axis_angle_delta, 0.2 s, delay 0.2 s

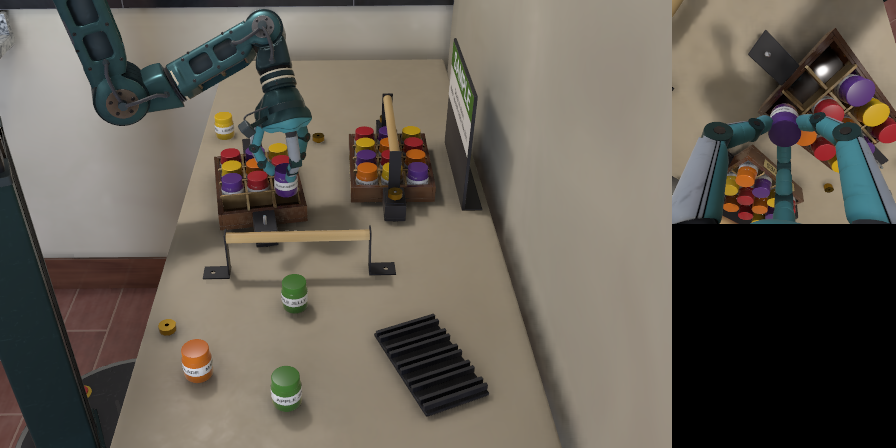R 380 -107 943, 0 0 -100, 4 100 0, 32, tips 0 -24 152, 22 12 152, -20 12 152. Base. Camera -4 -1166 1632, 34 74 -59, 91 -42 -1

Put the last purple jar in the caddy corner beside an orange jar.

position: 0.1 0.0 -0.5; rotation: 0.15 -0.96 0.22 0.1; gripper: 1.7; thumb: 0.0 2.9 -1.7; index: -3.7 -2.1 -2.7; middle: 3.7 -2.0 -2.7
base: 0.0 0.0 0.0
